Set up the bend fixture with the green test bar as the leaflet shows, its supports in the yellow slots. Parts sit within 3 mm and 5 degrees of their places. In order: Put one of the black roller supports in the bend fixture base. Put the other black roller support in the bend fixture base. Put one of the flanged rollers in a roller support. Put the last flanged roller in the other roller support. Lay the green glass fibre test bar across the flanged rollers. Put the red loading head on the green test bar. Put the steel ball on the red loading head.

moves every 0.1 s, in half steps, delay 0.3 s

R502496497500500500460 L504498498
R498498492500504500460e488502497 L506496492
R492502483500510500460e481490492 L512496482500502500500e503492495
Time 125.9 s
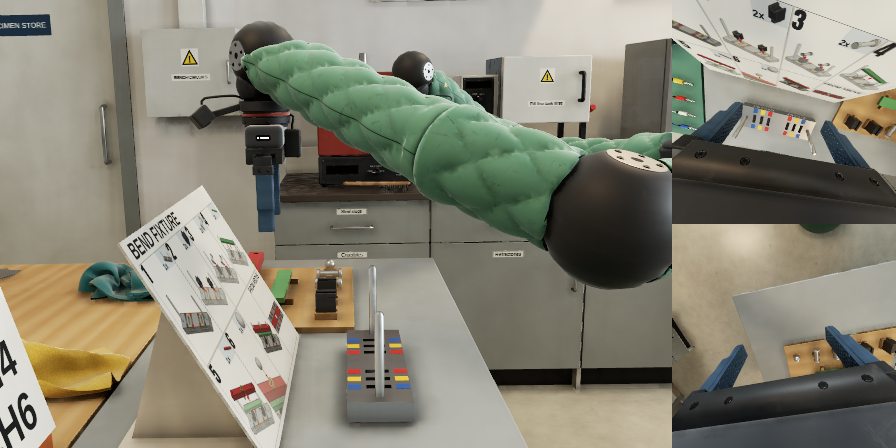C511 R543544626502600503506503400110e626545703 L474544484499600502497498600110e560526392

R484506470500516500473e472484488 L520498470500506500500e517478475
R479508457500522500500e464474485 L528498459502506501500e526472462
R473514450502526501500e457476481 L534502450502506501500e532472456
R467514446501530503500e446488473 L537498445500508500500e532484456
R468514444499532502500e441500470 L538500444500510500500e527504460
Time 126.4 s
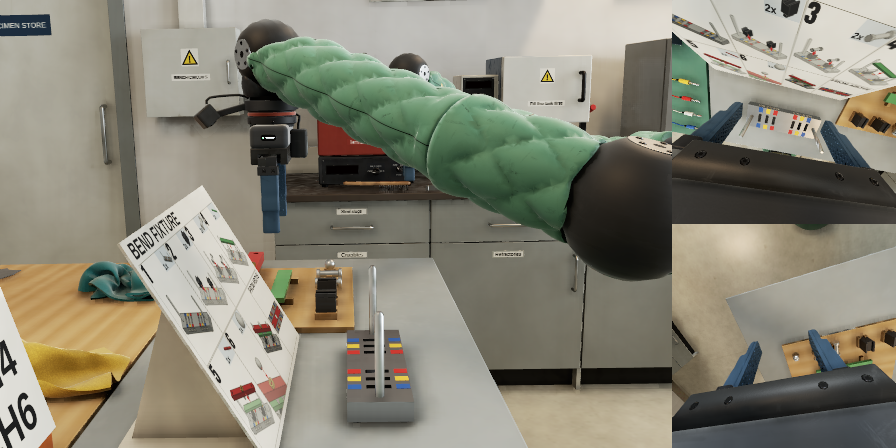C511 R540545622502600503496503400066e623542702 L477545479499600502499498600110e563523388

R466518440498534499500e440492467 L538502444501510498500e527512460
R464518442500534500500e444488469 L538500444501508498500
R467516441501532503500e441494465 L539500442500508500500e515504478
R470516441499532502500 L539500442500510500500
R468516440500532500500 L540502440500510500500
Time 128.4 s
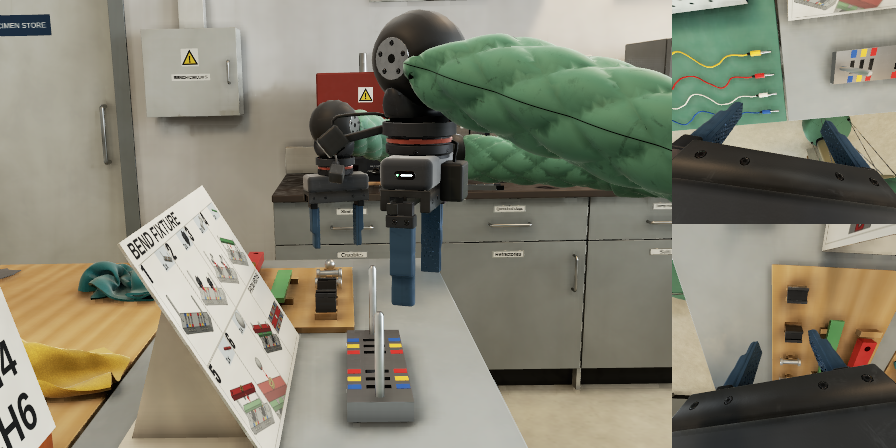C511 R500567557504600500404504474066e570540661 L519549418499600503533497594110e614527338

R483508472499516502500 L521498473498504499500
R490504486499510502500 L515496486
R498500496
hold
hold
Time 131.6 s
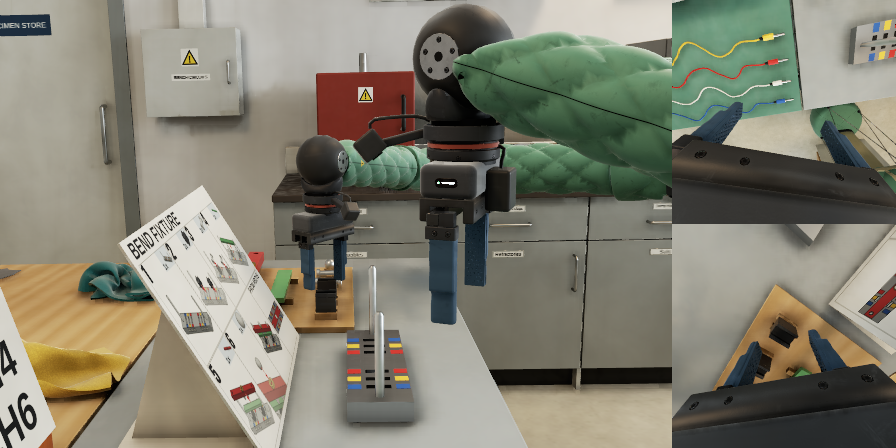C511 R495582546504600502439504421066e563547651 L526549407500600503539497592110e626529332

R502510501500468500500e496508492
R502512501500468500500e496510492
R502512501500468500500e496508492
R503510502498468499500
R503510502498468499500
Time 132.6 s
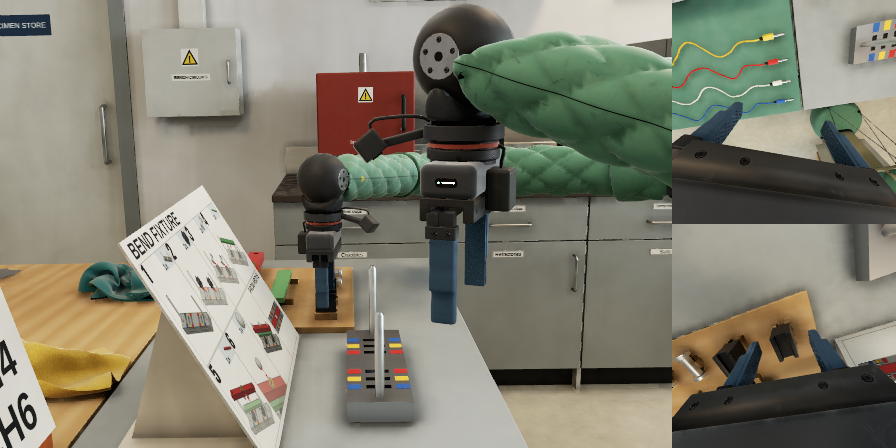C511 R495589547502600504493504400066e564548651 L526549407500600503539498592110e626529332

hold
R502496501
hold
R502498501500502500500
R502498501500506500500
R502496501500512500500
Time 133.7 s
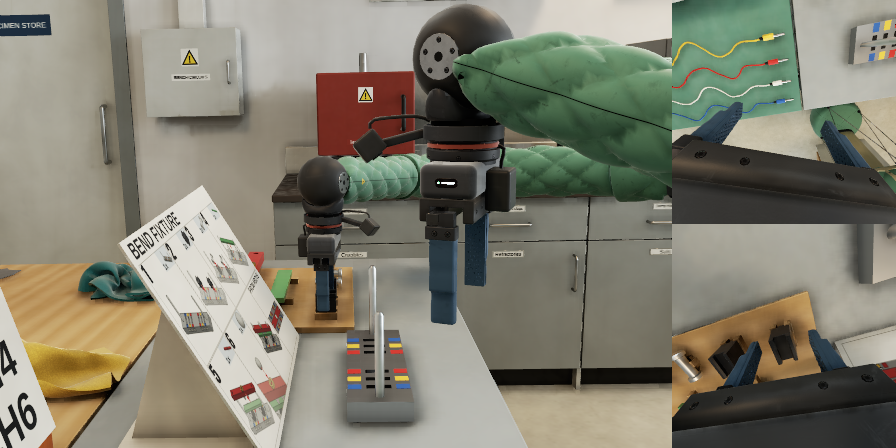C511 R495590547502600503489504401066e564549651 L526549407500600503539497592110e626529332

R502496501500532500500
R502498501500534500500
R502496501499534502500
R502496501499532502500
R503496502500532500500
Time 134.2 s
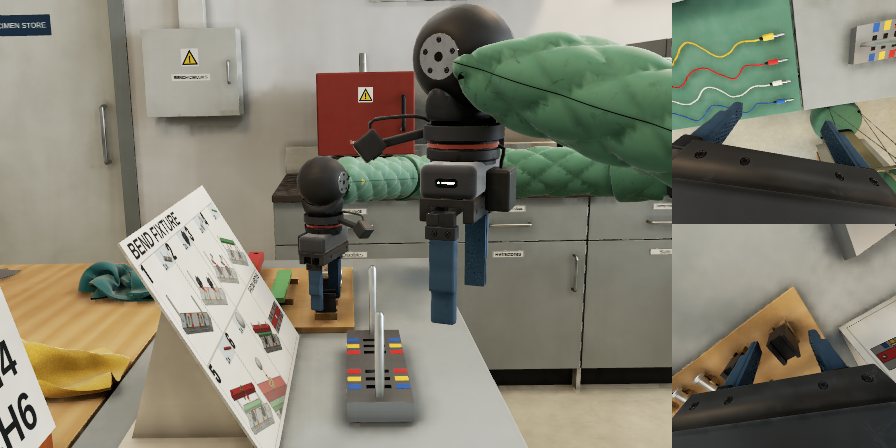C511 R495590547504600503461504408066e564550651 L526549407500600503539497592110e626529332

R503498502500532500500
R502498501500532500500
R502498501500532500500
R502496501500532500500
R503496502500532500500
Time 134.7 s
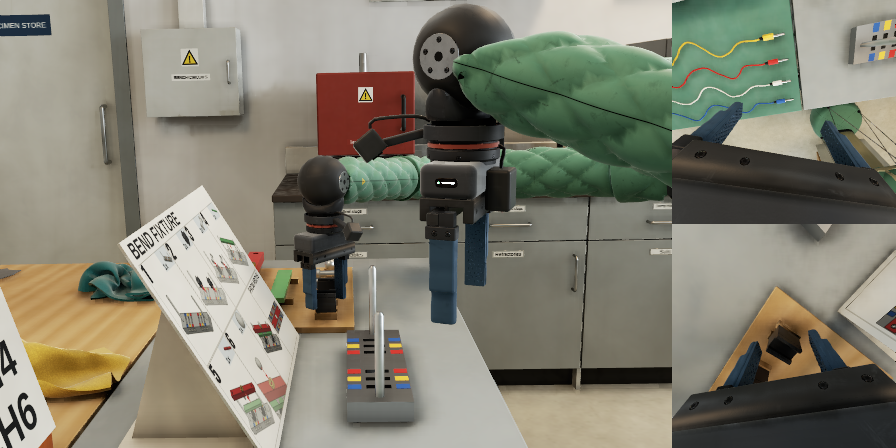C511 R496590546504600501432504427066e564551651 L526549407500600503539497592110e626529332

R503498502500532500500
R501498503500534500500
R502496501500534500500
R503496502500532500500
R503498502499532502500
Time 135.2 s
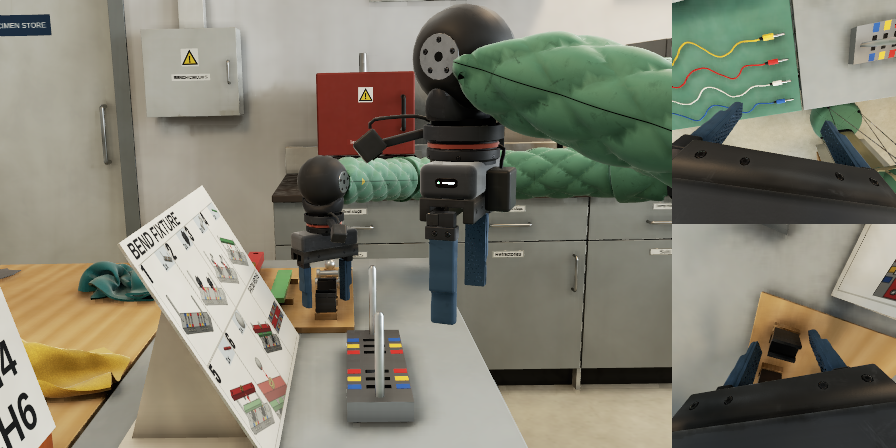C511 R496590546504600500413504452066e564551651 L526549407500600503539497592110e626529332

R502498501499532502500e494498491
R502496501500532500500
R502496501500530500500
R502498501500526500500
R502496501500520500500
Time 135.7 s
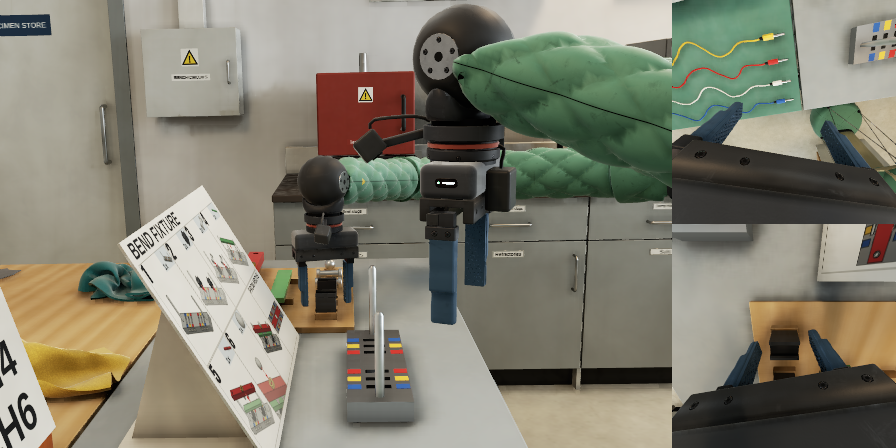C511 R495590545504600499402503478066e564551651 L526549407500600503539498592110e626529332

R503496502500514500500
hold
hold
hold
R502498501500500500460
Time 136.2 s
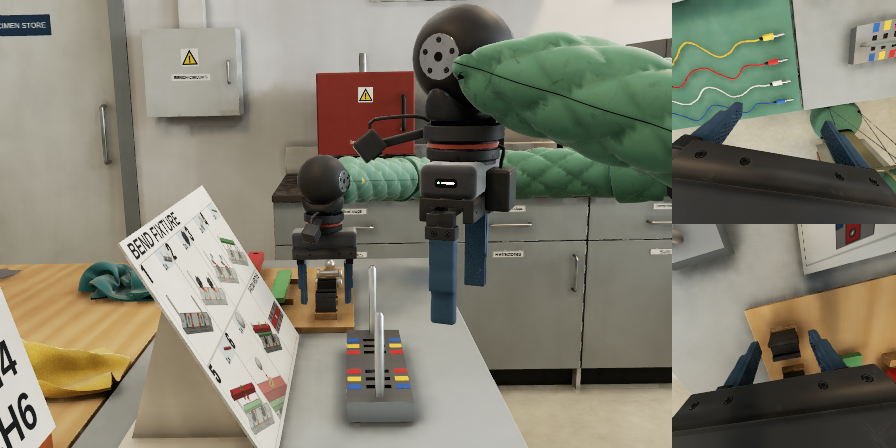C511 R495590545504600499400504498066e564551651 L526549407500600503539497592110e625529332

R502498501500500500460
R502498501500500500460
R501496503500500500460
R502496504499500502464
R503496502
R503496502500500500500
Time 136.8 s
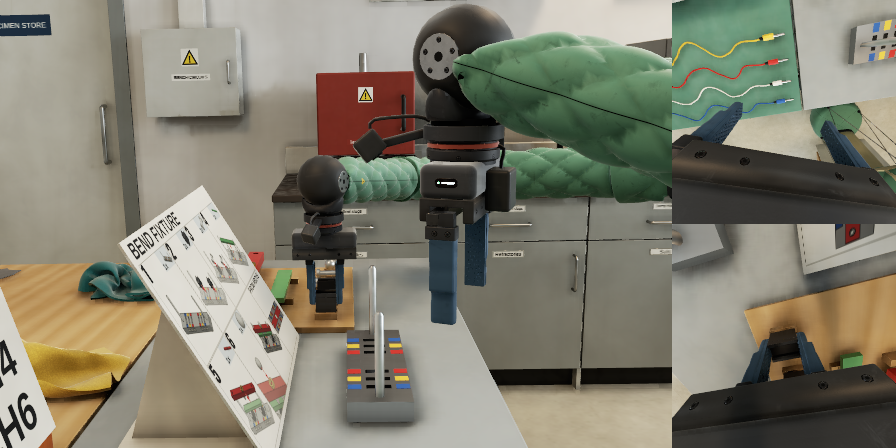C511 R495590545504600499400504498035e564551651 L526549407500600503539497592110e625529332

hold
R502496501
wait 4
R502484501
R502468501
R502450501
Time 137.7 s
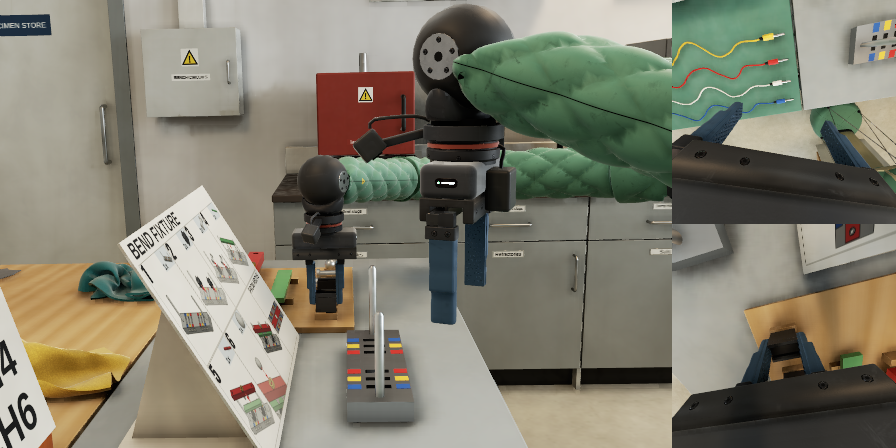C511 R495590545504600499400504498036e564551651 L526549407500600503539497592110e626529332

R502438497
R503434481
R504444462
R503466442
R505486428
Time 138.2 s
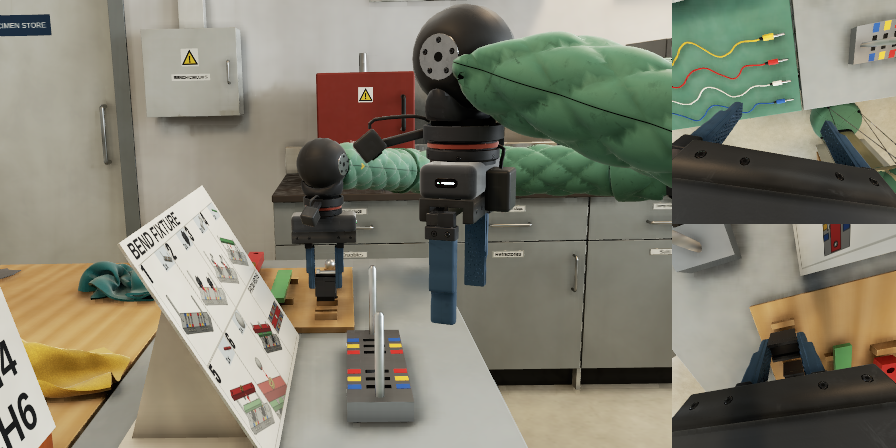C511 R495580544504600498400504498036e563547650 L526549407500600503539497592110e626529332

R507496425
R508494424
R507494425
R509494426
R513496427
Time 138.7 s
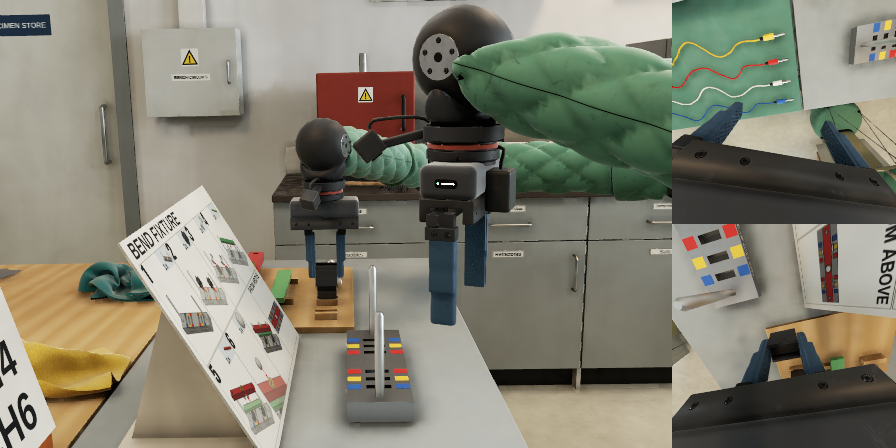C511 R496573528504600499400504498036e556543637 L526549407500600503539497592110e625529332

R516496426
R519496426
R524496429
R531498429499500502500
R533498430
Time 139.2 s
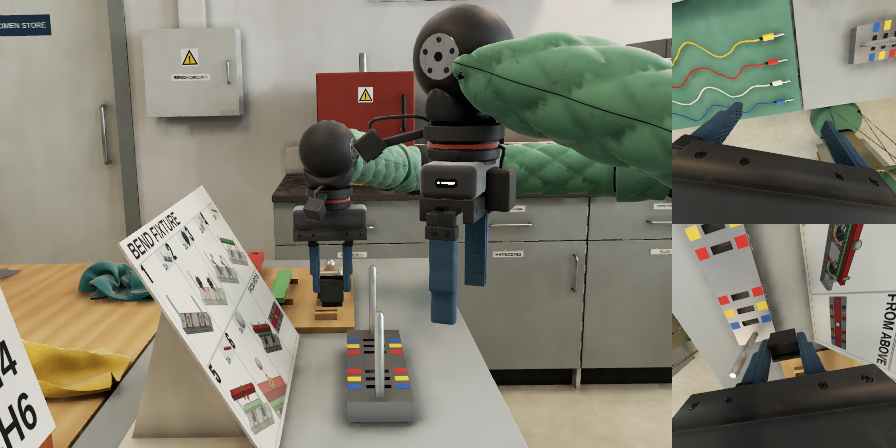C511 R499573506504600499400504498036e549543621 L526549407500600503539498592110e625529332

R533498430
R530498431
R530500431
R529502435
R525514445
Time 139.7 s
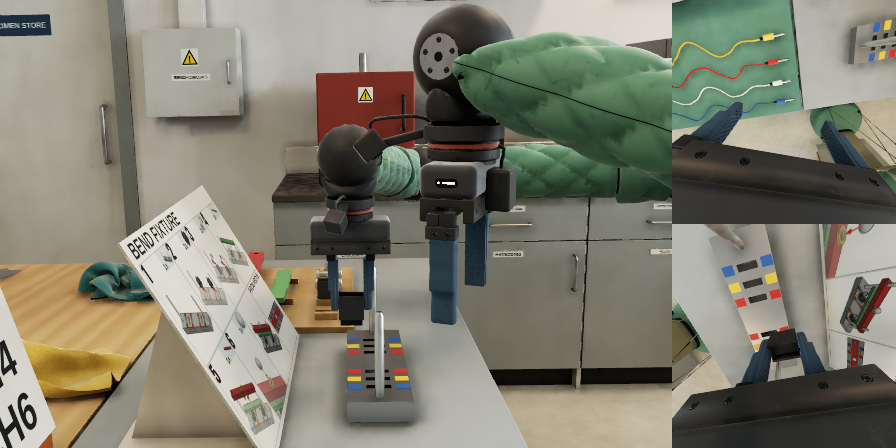C511 R506574486503600499400503498036e545543605 L526549407500600503539497592110e625529332

R518526459
R512530475
R508524488
R504512498
hold
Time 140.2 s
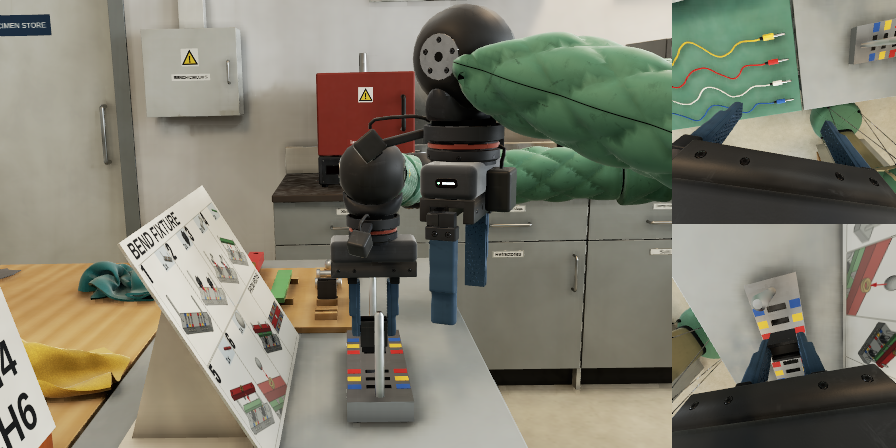C511 R512578469503600499400503498036e543545592 L526549407500600503539497592110e625529332

hold
hold
R502496501
R502498501
R502500501
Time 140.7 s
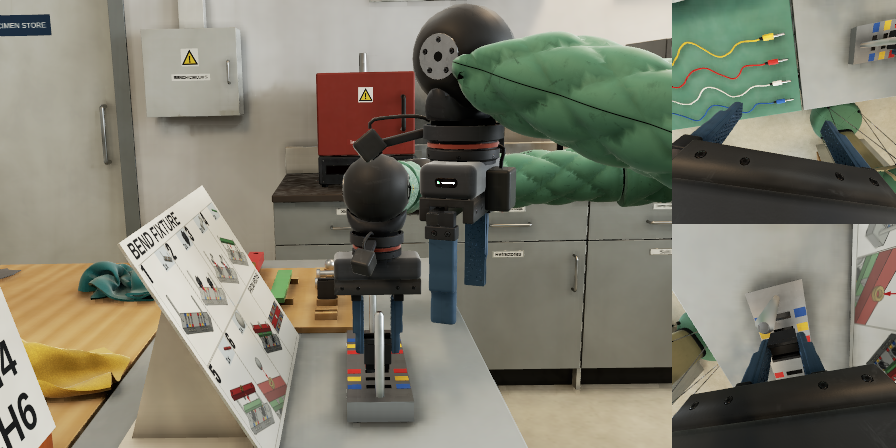C511 R513582468503600498400503498036e543547590 L526549407500600503539498592110e625529332

R502502501
R504502501
R504504501
R502504501
R502504501
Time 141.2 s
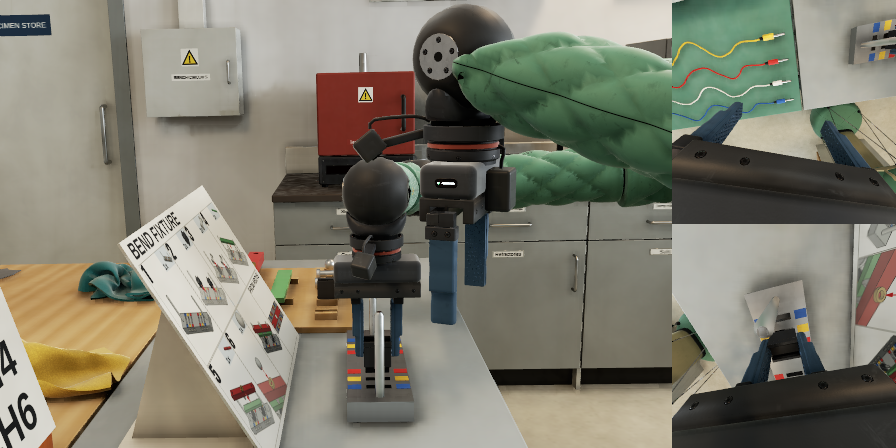C511 R513583467503600498400503498036e543547590 L526549407500600503539497592110e625529332

R503504502
R503504502
R502504501
R502504501
R502504501
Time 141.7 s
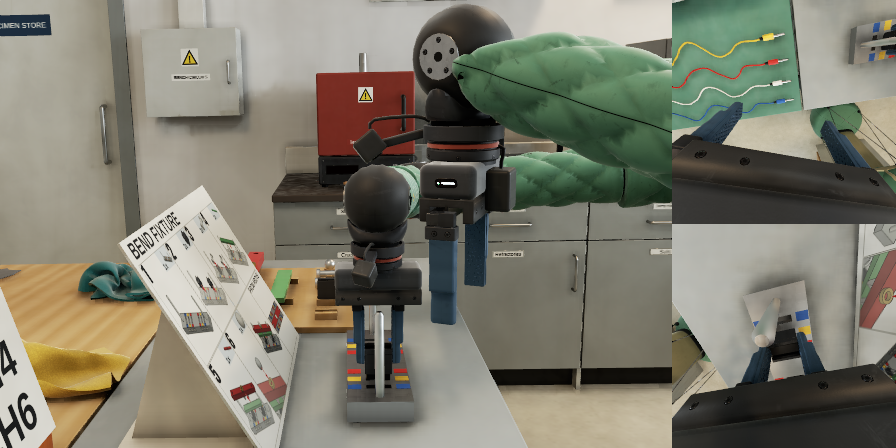C511 R513586467503600498400503498036e543549590 L526549407500600503539497592110e625529332

R503504502
R503504502
R502504501
hold
R503496502
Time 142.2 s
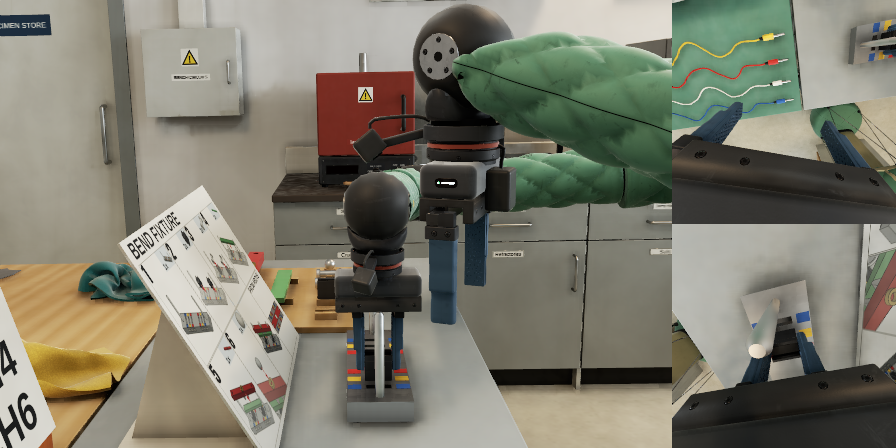C511 R513588467503600498400503498036e543550590 L526549407500600503539497592110e625529332

hold
R502496501
hold
hold
hold
hold
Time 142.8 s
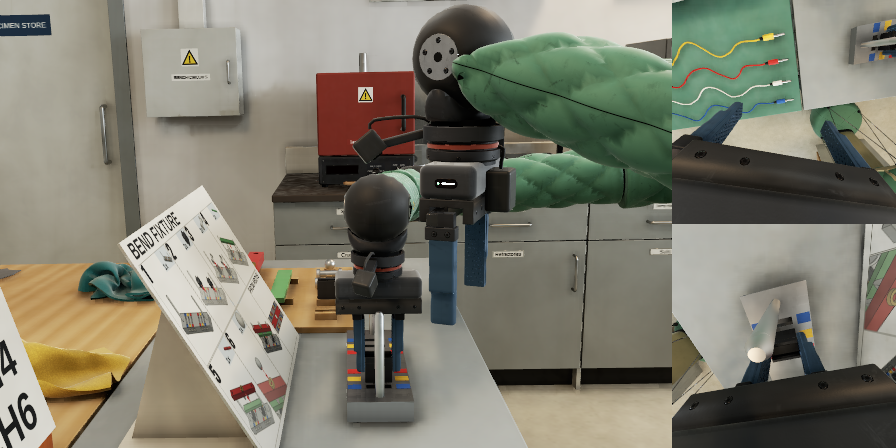C511 R513588467503600499400503498036e543550590 L526549407500600503539497592110e625529332

R502498501
R502500501
R502502501
hold
R502504501
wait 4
R502496501500500500500
hold
hold
R503496502
R503494502
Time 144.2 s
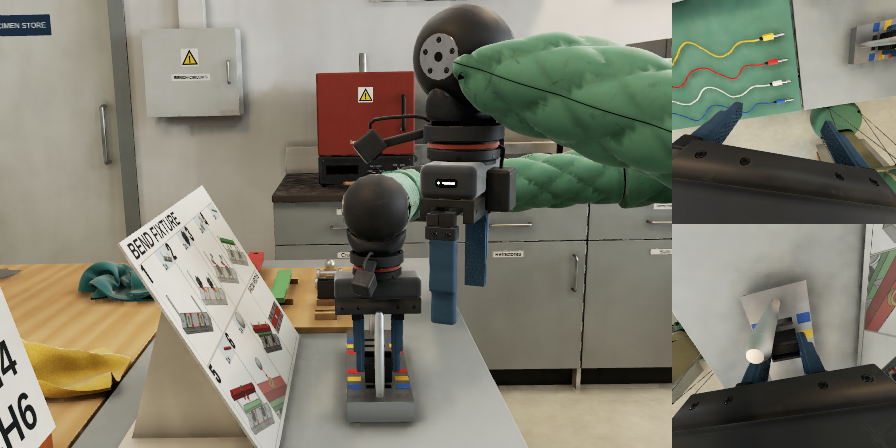C511 R513588467504600499400504498036e543550590 L526549407500600503539497592110e625529332

hold
hold
hold
R502496501500500500521
hold
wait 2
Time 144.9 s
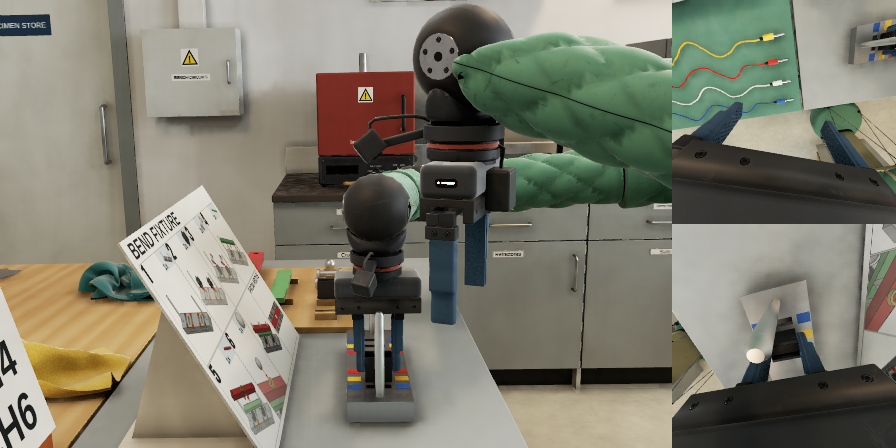C511 R513588467504600499400504498036e543550590 L526549407500600503539497592110e625529332

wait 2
R502488504499500502500
R504476505
R503458507
R499446512
R489450531
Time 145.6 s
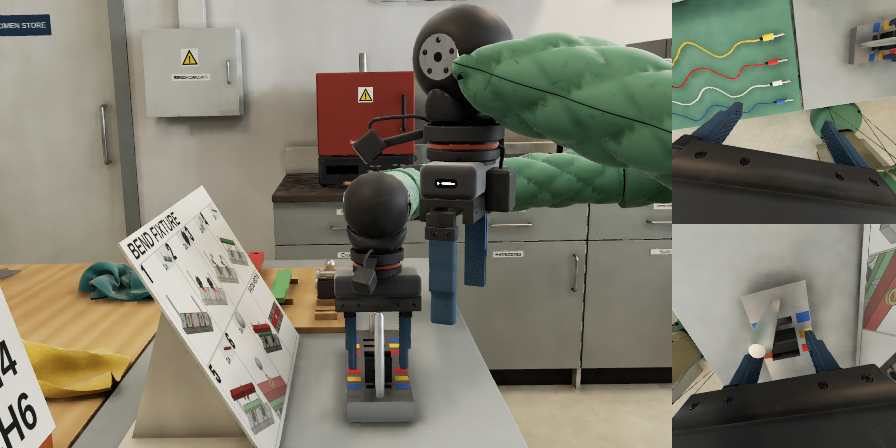C511 R513587467503600498400503498057e543550590 L526549407500600503539497592110e625529332

R477462552
R469478564498498499500
R464490570
R467498570
R467498570
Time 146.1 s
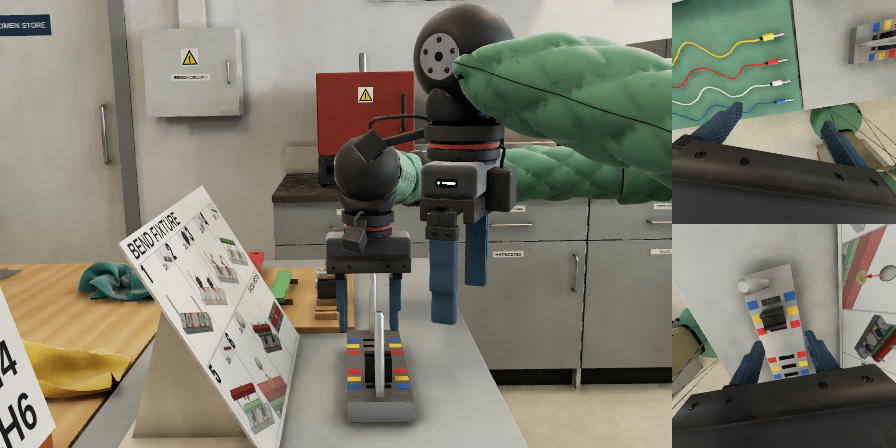C511 R510576476503600498400503498057e543544595 L526549407500600503539497592110e625529332

R467496570
R470496569
R474496574
R480498576
R488498579
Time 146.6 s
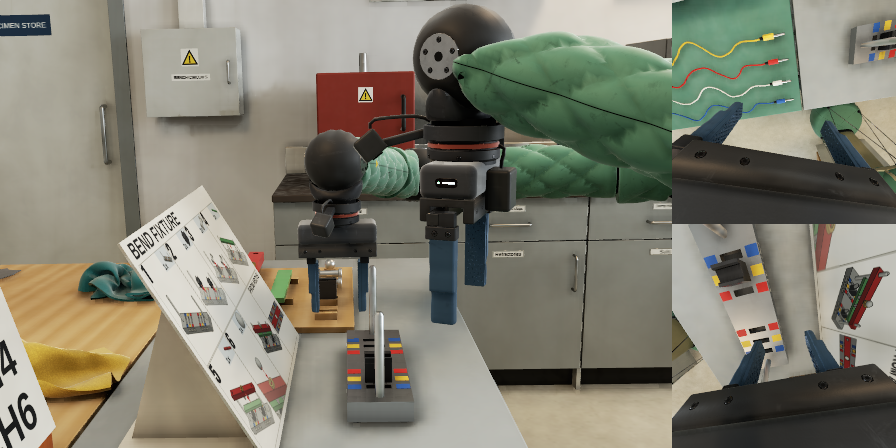C511 R500576494504600498400504497057e546544610 L526549407500600503539497592110e625529332

R497500575
R503500577
R505498578
R502498579
R502502579
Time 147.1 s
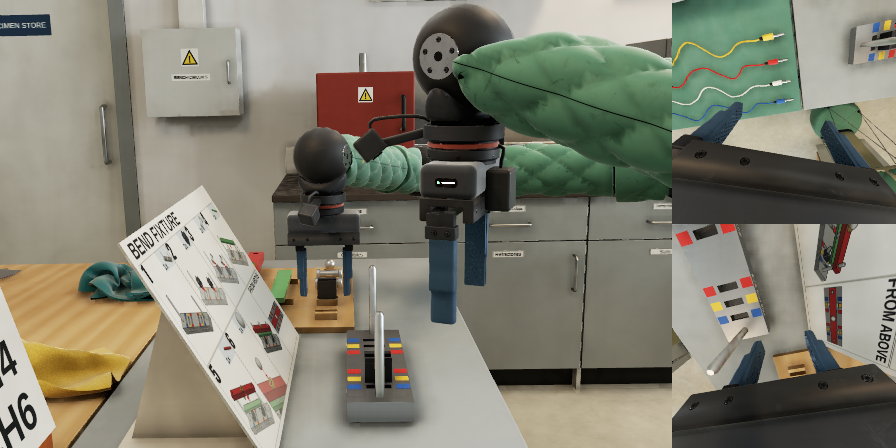C511 R496576515503600498400503497057e551544626 L526549407500600503539497592110e625529332

R502502579
R500502578
R500500578499500502500
R500500578
R502500579
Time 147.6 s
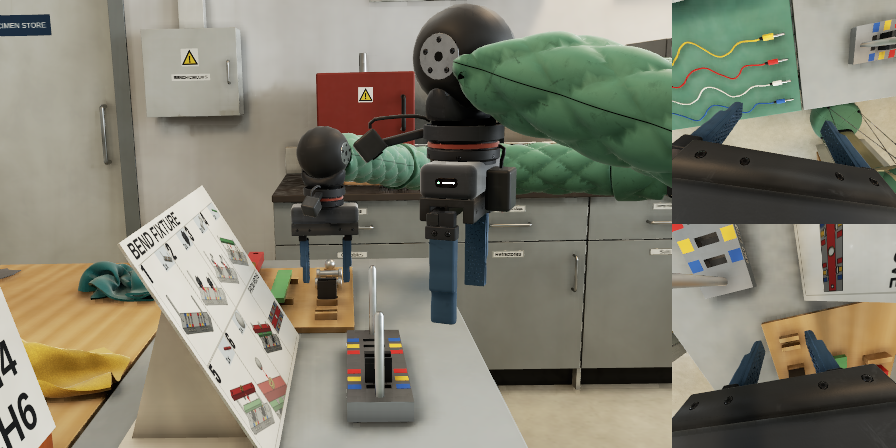C511 R496577537503600498400503497057e559545643 L526549407500600503539497592110e625529332

R503504577
R503514574
R500526568
R501542542
R502552518
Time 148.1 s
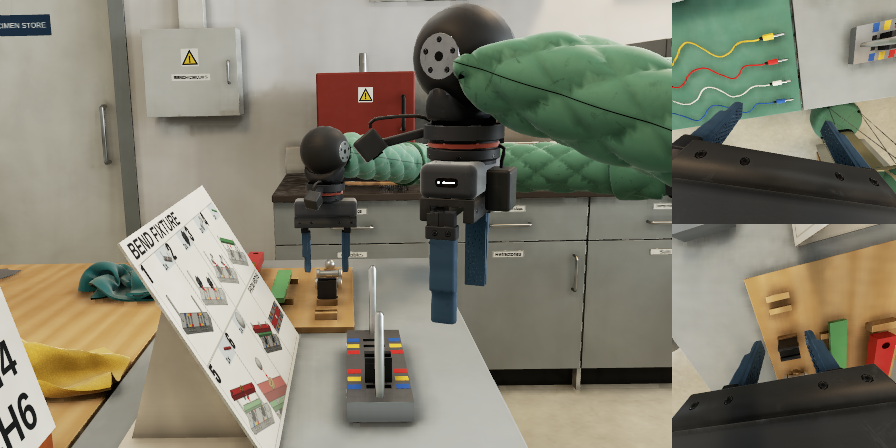C511 R496579560503600497400502497057e571547661 L526549407500600503539497592110e626529332

R502544504
R502530501
R502514501
hold
hold
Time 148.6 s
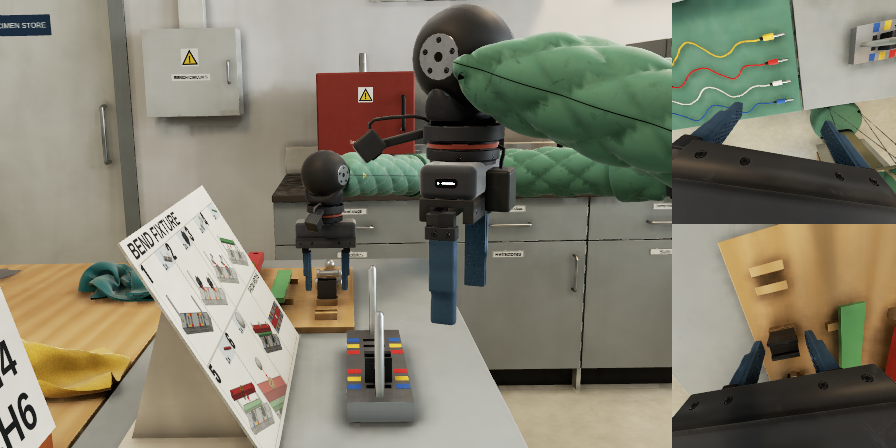C511 R496590565503600497400503497057e574552665 L526549407500600503539497592110e626529332

hold
R503494499500500500492
R503490499
R503488499501502498500
R502488501
hold
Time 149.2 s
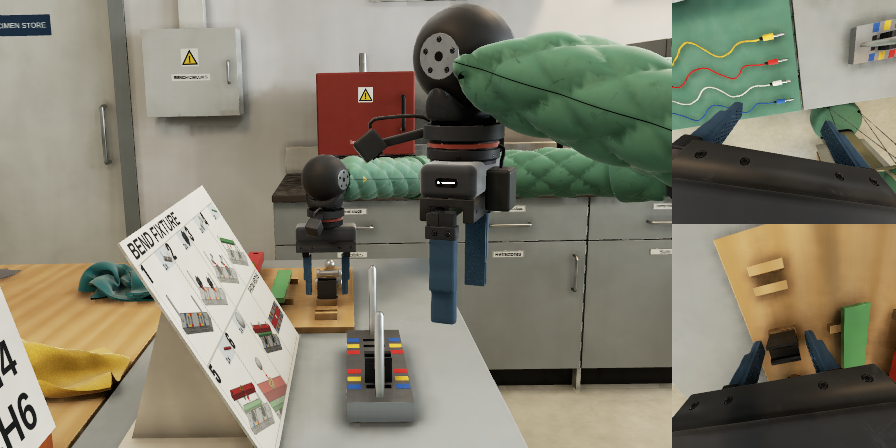C511 R496591565503600497400503497057e574552665 L526549407500600503539497592110e626529332

hold
R502498501500500500460
R502498501500500500460
R502498501500500500490
R503498502500500500490
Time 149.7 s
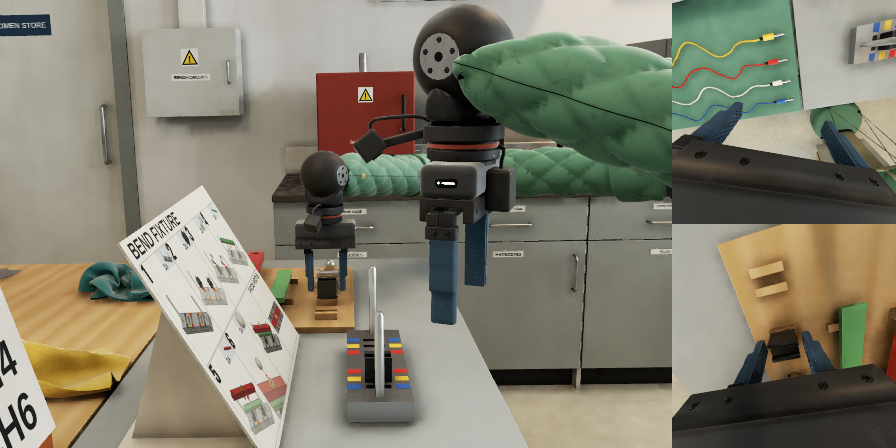C511 R496590565504600498400504498049e574552664 L526549407500600503539497592110e626529332

R503498502500500500490
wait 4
R502484501
R502468501
R502450501
R502440494
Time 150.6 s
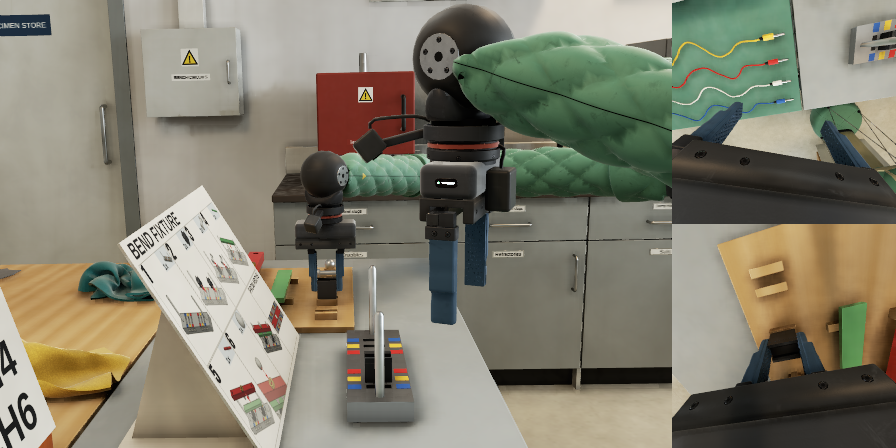C511 R496589565504600498400504498036e573551664 L526549407500600503539497592110e626529332

R504442473
R502454451
R502472433e459490446
R503488427e461496444
R505496426e462502443
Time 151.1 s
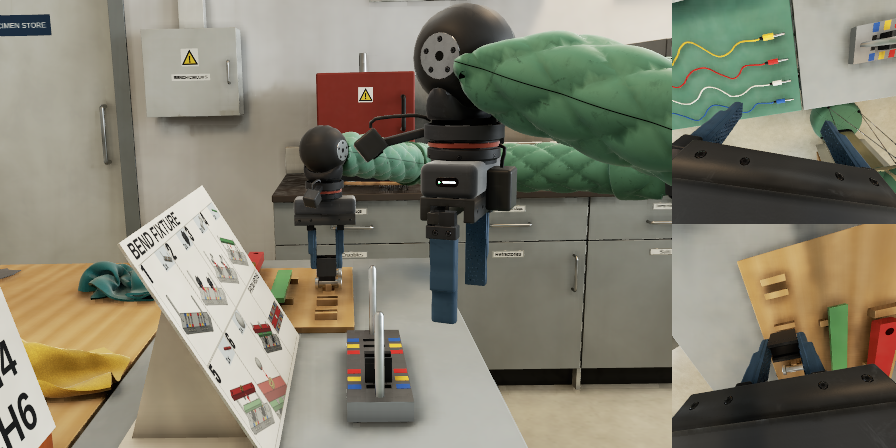C511 R496577560504600498400504498036e571547662 L526549407500600503539498592110e626529332

R506496424e463506441
R506496427e464502439
R506496427
R505498428
R505498426
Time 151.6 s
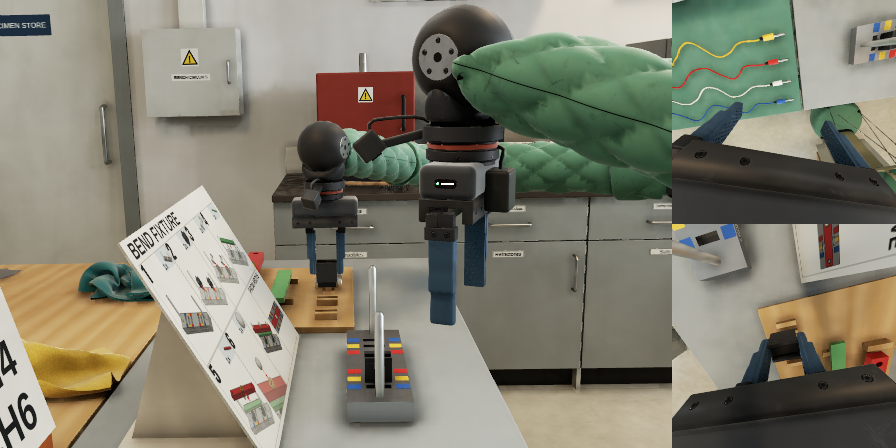C511 R496575540504600498400504498036e562545648 L526549407500600503539497592110e626529332

R503498425
R502496426
R505496426
R506496427
R512496429
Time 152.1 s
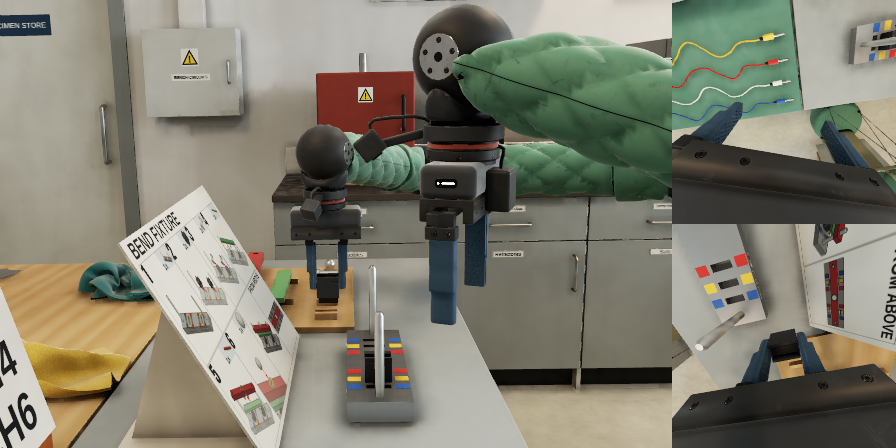C511 R497575518504600498400504498036e553544632 L526549407500600503539497592110e626529332

R522496433
R543498454
R565502476
R567508494
R558514503
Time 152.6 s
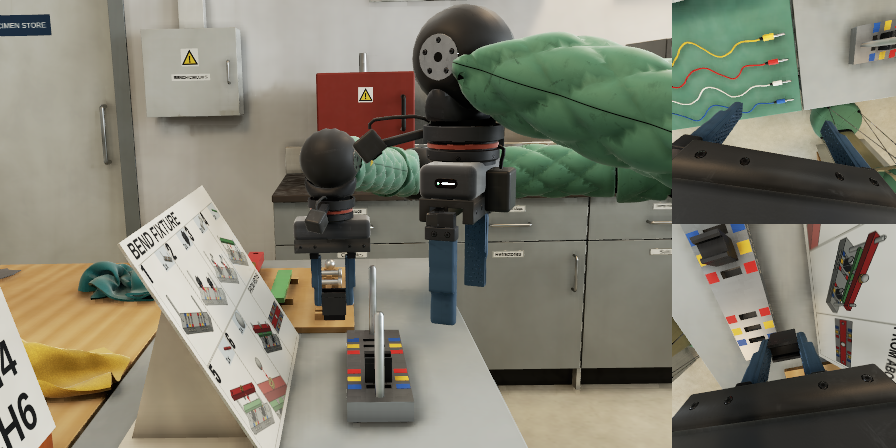C511 R500576498504600498400504498036e547544616 L526549407500600503539497592110e625529332

R535522505
R513524502
R504514501
hold
R503496502
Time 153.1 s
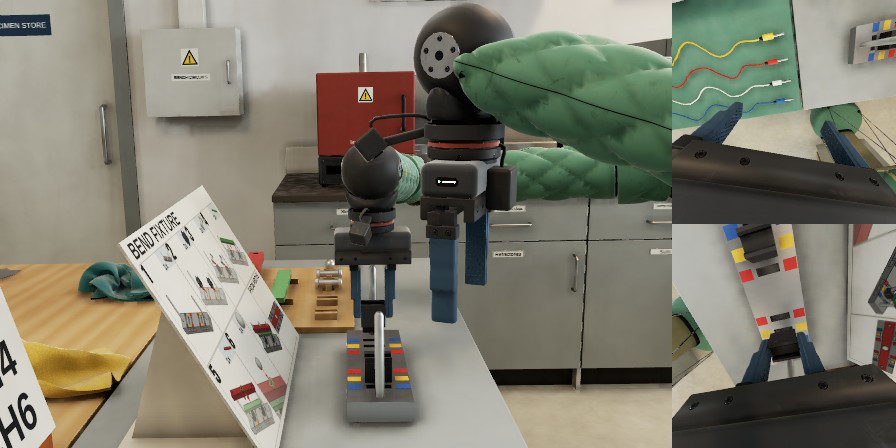C511 R514581497504600498400503498036e548547617 L526549407500600503539498592110e625529332

hold
hold
hold
R502498504
R502500504
R502502504
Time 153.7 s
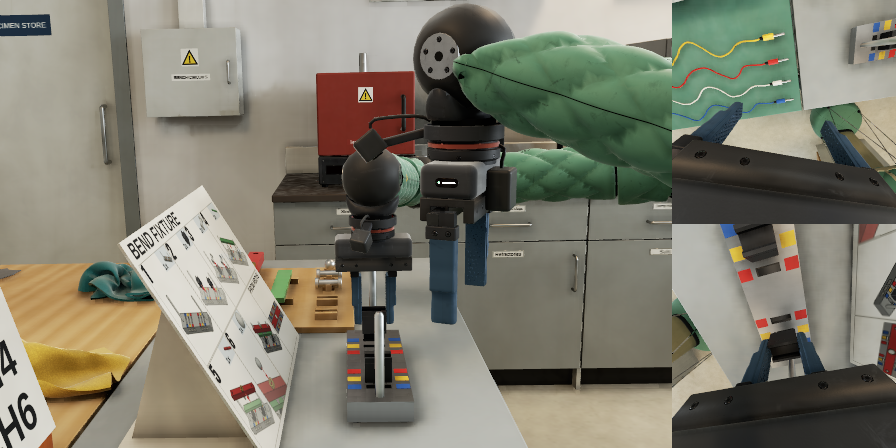C511 R514582497504600498400504498036e548549618 L526549407500600503539498592110e625529332

R504504505
R504504505
R502504504
R502504501
R502504501
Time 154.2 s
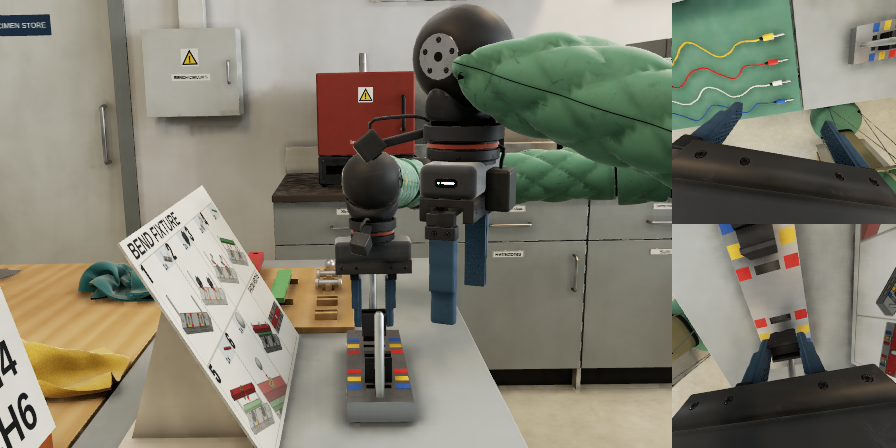C511 R514584497504600498400504498036e549550618 L526549407500600503539497592110e625529332

R502504501
R503504502
R503504502
R501492503
hold
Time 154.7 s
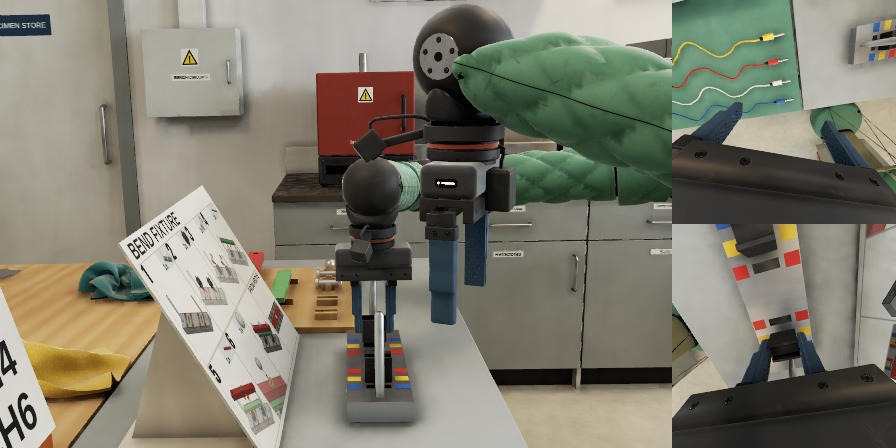C511 R514586497504600498400504498036e549551618 L526549407500600503539497592110e625529332

hold
hold
hold
R503496502
hold
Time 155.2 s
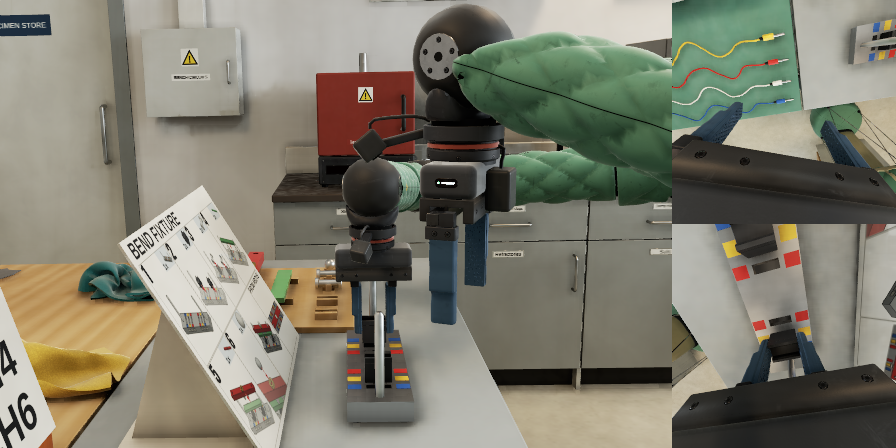C511 R514586497504600498400504498036e549551618 L526549407500600503539497592110e625529332

hold
R503498502
R503500502
R502502501
R502504501
R502502501
R503502502
R503502502
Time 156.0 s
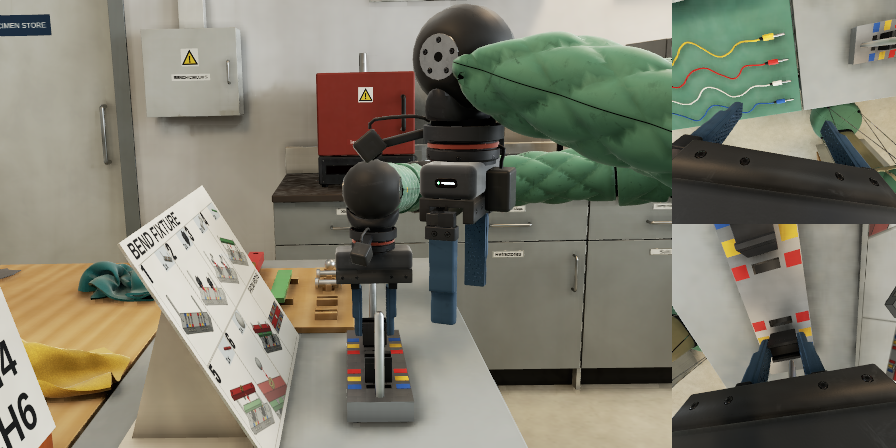C511 R514587497504600498400504498036e549551618 L526549407500600503539497592110e625529332

R502502501
R502502501
hold
hold
hold
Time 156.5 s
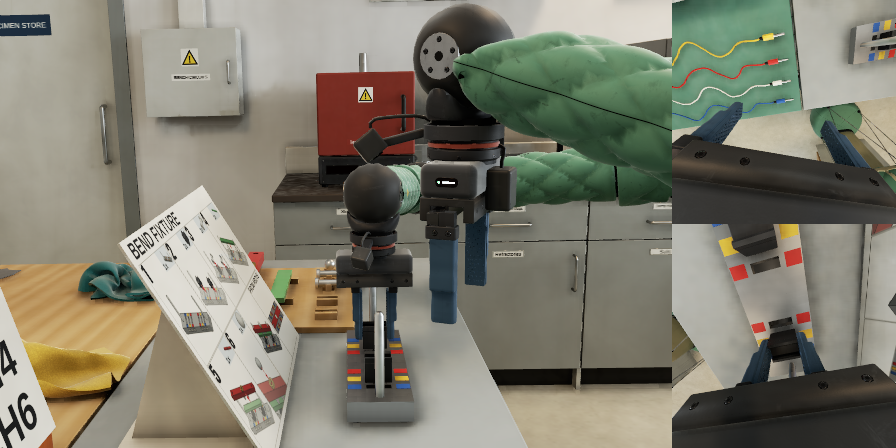C511 R514588497503600498400503498036e549552618 L526549407500600503539498592110e625529332

R502496501
hold
hold
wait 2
L503496502
R503498502500500500517
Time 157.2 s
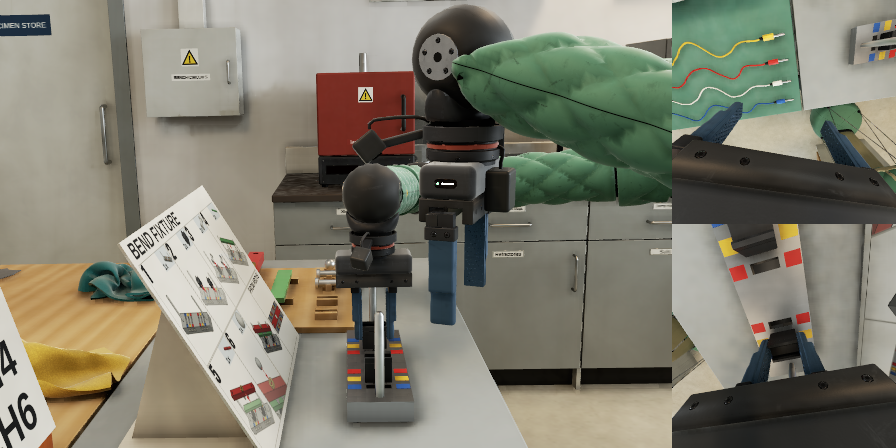C511 R514588497504600498400504498036e549552618 L526549407500600503539497592110e625529332

hold
hold
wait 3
R502482501
R502468501
R498452499
